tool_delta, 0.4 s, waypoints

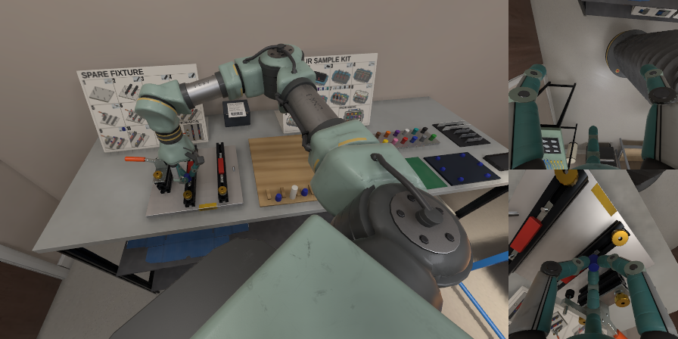R -210 463 381, 0 100 0, -90 0 -44, 13, tips 0 -15 146, 14 8 146, -12 7 146. L -435 229 -96, 0 100 0, 73 0 68, 142, tips 0 82 147, 71 -41 147, -71 -41 147. Base. Head -43 49. Camera 552, 0 75 66, 100 0 0

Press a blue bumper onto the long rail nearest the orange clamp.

R499501511500500500487t500509495i488494493m511493493 L500500500500500500500 B500500500
